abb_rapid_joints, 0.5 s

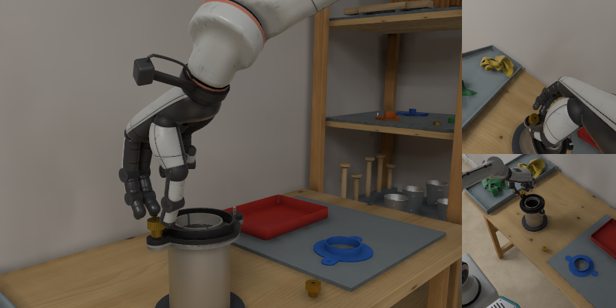R joints -27 2 113 -40 38 39, 593 229 200, 3 1 -100, 100 1 3, 34, tips 21 39 176, 34 94 178, 9 94 177, -14 57 94, -30 55 85. Torso joints 505. Base. Camera 27 574 404, 74 -64 -18, -65 -76 0
MoveAbsJ [-27.4,2.3,113.1,-40.3,37.9,38.8], vmax, fine, tool0;
g_MoveTo 33.9;
Set_thumb [21.0,38.9,176.0];
Set_index [34.2,94.2,177.6];
Set_middle [9.0,94.1,177.5];
Set_ring [-14.0,57.3,93.6];
Set_little [-30.4,55.5,84.8];
Set_torso [505.4];
Set_base [0.0,0.0,0.0];

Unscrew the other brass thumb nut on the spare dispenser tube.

MoveAbsJ [-36.9,14.7,97.9,-65.1,79.8,75.4], vmax, fine, tool0;
Set_thumb [21.2,38.8,175.9];
Set_middle [9.0,94.9,177.2];
Set_ring [-14.1,57.5,93.4];
Set_little [-29.6,55.7,84.2];
Set_base [0.1,-0.1,0.0];
